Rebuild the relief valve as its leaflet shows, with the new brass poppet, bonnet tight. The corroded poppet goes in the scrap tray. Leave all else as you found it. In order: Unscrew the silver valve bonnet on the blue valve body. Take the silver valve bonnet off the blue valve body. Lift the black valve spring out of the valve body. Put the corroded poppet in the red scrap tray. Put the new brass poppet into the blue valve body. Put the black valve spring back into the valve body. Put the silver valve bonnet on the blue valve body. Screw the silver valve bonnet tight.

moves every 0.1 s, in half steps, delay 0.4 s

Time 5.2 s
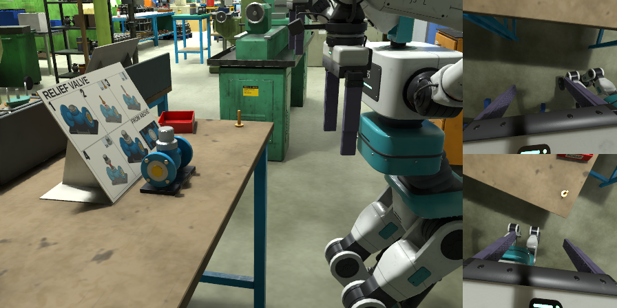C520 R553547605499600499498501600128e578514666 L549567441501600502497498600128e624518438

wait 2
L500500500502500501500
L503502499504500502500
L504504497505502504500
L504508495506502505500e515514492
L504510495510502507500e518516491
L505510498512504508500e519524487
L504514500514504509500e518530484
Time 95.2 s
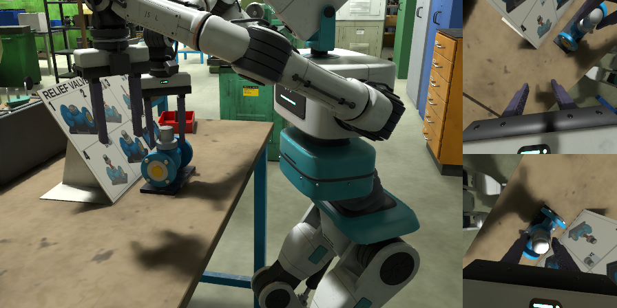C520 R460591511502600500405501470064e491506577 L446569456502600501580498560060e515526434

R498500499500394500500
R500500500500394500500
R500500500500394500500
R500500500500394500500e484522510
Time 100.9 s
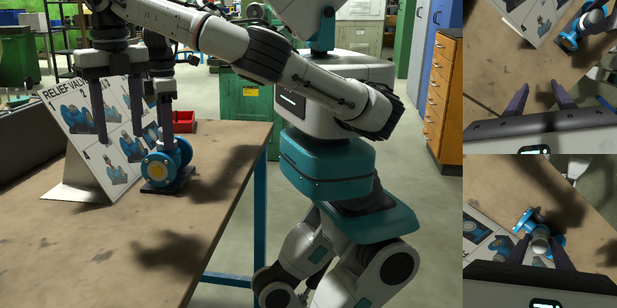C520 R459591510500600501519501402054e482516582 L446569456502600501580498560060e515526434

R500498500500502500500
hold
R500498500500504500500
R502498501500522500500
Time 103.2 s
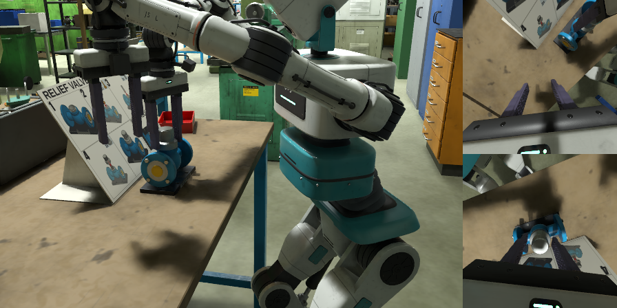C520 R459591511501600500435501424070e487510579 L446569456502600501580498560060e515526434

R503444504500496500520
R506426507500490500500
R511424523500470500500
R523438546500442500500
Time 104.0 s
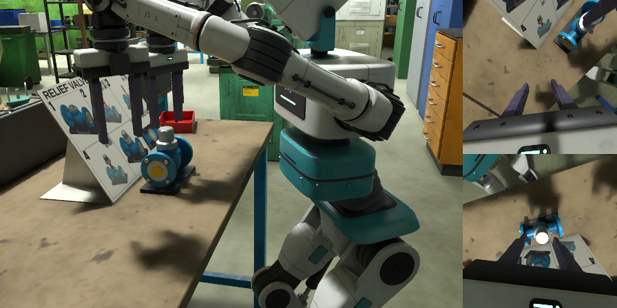C520 R461574514501600500448501415087e491506586 L446569455502600501580498560060e515526434

R508490517503478499500
hold
R501500503
R500500500500500500500
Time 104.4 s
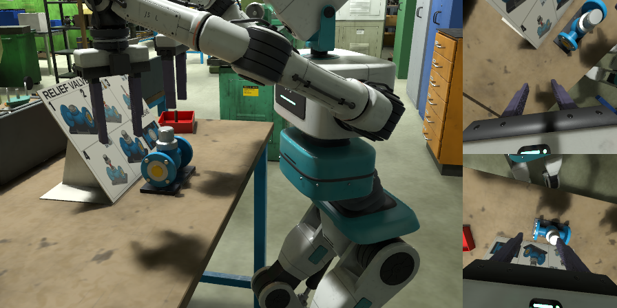C520 R467566525500600501494501400090e492506597 L446569456502600501580498560060e515526434

R500500500
hold
hold
hold
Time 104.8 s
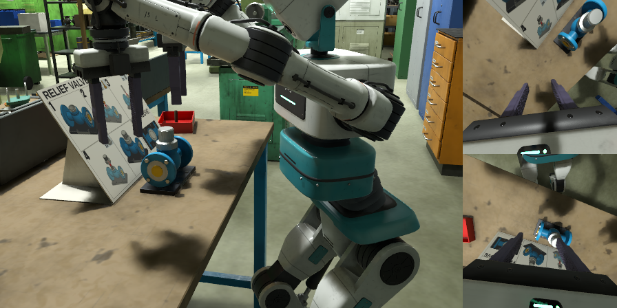C520 R467566526500600501498501400090e492507597 L446569456502600501580498560060e515526434

hold
hold
hold
hold
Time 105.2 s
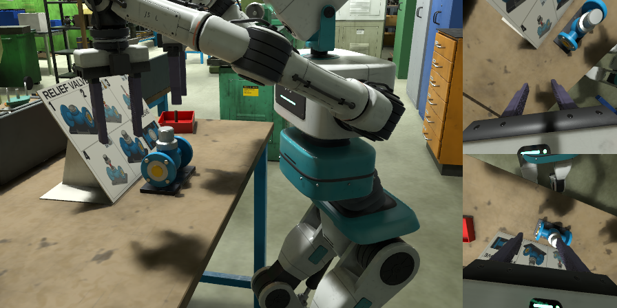C520 R467566526500600501498501400090e492507597 L446569456502600501580498560060e515526434

hold
hold
hold
hold
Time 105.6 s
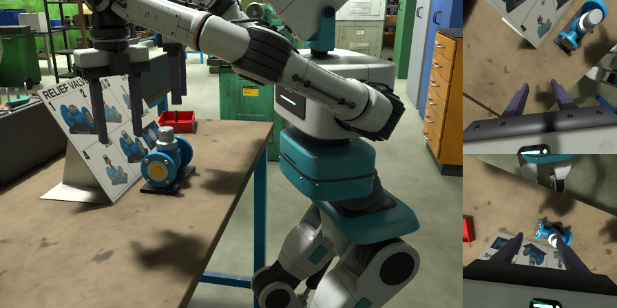C520 R467566526500600501498501400090e492507597 L446569456502600501580498560060e515526434

done
